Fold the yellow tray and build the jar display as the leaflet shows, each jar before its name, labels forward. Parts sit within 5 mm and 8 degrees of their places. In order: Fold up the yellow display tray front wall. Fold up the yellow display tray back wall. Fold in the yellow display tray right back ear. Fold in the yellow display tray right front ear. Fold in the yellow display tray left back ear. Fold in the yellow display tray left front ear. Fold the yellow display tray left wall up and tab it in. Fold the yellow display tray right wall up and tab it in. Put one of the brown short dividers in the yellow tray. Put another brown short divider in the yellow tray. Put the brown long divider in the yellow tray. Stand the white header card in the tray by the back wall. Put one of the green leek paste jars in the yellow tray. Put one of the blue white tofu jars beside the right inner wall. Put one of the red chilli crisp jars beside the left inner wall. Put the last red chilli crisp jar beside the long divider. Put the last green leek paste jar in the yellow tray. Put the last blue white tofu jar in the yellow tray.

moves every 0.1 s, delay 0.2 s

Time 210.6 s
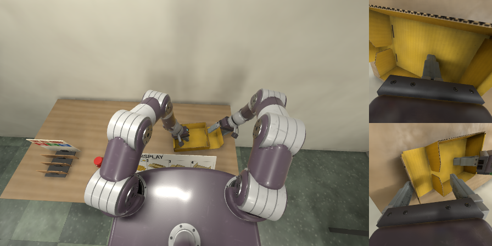C559 R549711355448585497415447493094e569600328 L509727352541591502409541494000e478608333

R486505501500500495500
R486505501500500496500
R487506501500500497500
R488507500500500498500
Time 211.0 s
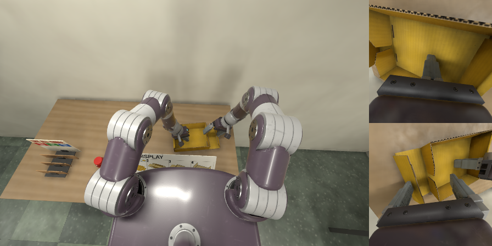C559 R543713355455589497411455493094e563599328 L509727353541591502409541494000e478608333

R488506500
R489506500500500502500
R489505500500500504500
R490504500500500505500
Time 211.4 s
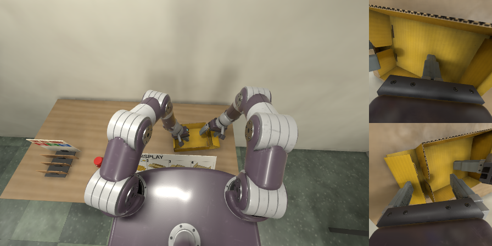C559 R538715355458591497410458493094e559600329 L509727352541591502409541494000e479608332

R492503500500500504500
R493504500500500503500
R495503500
R497502500
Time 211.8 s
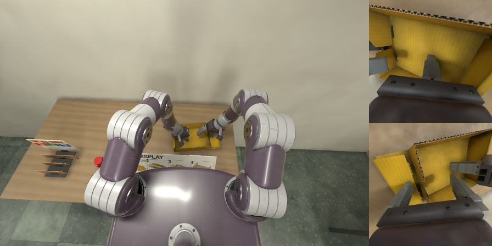C559 R534717354453588497412453492094e558603329 L509727352541591502409541494000e478608332

R498501500499500501500
hold
hold
R503496501500501499500
